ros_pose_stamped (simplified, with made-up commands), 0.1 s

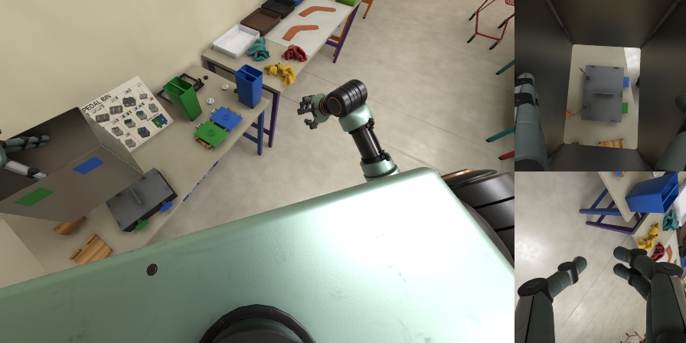R 520 -328 411, 57 -1 -82, 82 0 57, 32, tips 0 -25 146, 12 24 147, -12 24 146. L 522 507 469, 27 -43 -86, -88 -47 -5, 126, tips 0 93 131, 12 -83 143, -12 -83 144. Base. Camera 113 -14 922, 40 -12 -91, -27 -96 0
right_pose: {position: {x: 0.5203, y: -0.3279, z: 0.4110}, orientation: {x: 0.676, y: 0.673, z: 0.211, w: 0.214}}
right_gripper: {position: 0.0316}
right_thumb: {thumb_x: 0.0000, thumb_y: -0.0250, thumb_z: 0.1458}
right_index: {index_x: 0.0115, index_y: 0.0237, index_z: 0.1465}
right_middle: {middle_x: -0.0115, middle_y: 0.0237, middle_z: 0.1465}
left_pose: {position: {x: 0.5223, y: 0.5070, z: 0.4688}, orientation: {x: 0.823, y: -0.502, z: 0.238, w: 0.117}}
left_gripper: {position: 0.1261}
left_thumb: {thumb_x: 0.0000, thumb_y: 0.0933, thumb_z: 0.1305}
left_index: {index_x: 0.0115, index_y: -0.0834, index_z: 0.1435}
left_middle: {middle_x: -0.0115, middle_y: -0.0833, middle_z: 0.1435}
base: {forward: 0.0000, left: 0.0000, turn_left: 0.000}

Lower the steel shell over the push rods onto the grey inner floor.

right_pose: {position: {x: 0.5197, y: -0.3283, z: 0.4112}, orientation: {x: 0.676, y: 0.673, z: 0.211, w: 0.214}}
right_gripper: {position: 0.0319}
right_thumb: {thumb_x: 0.0000, thumb_y: -0.0259, thumb_z: 0.1457}
right_index: {index_x: 0.0115, index_y: 0.0238, index_z: 0.1465}
right_middle: {middle_x: -0.0115, middle_y: 0.0238, middle_z: 0.1464}
left_pose: {position: {x: 0.5217, y: 0.5065, z: 0.4718}, orientation: {x: 0.824, y: -0.500, z: 0.237, w: 0.117}}
left_thumb: {thumb_x: 0.0000, thumb_y: 0.1252, thumb_z: 0.0939}
left_index: {index_x: 0.0115, index_y: -0.1106, index_z: 0.1164}
left_middle: {middle_x: -0.0115, middle_y: -0.1104, middle_z: 0.1165}
base: {forward: 0.0002, left: 0.0000, turn_left: 0.000}
